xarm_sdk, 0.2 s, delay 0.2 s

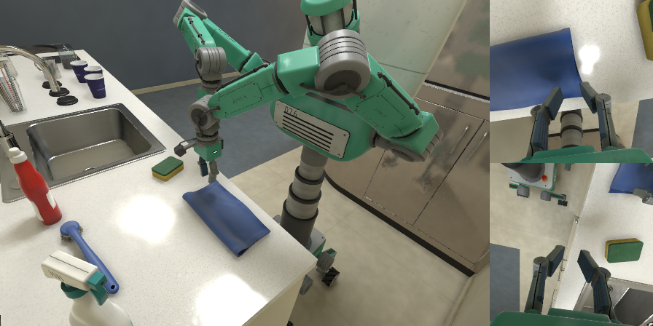R 331 -238 1058, 0 -1 -100, 100 -1 0, 24. L 442 -104 974, 0 0 -100, -2 -100 0, 29. Base. Camera 794 413 1485, -56 -58 -59, -75 66 6
right.set_servo_cartesian([330.8, -238.3, 1058.0, 179.8, 0.3, 89.2])
right.set_gripper_position(177)
left.set_servo_cartesian([442.4, -104.2, 973.9, 179.9, 0.2, -0.9])
left.set_gripper_position(214)
base.move(0.0, 0.0, 0.0)

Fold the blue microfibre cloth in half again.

right.set_servo_cartesian([331.4, -237.8, 1058.0, 180.0, 0.5, 89.1])
left.set_servo_cartesian([446.6, -101.3, 968.6, 179.8, 0.1, -1.1])
base.move(0.0, -0.2, 0.0)
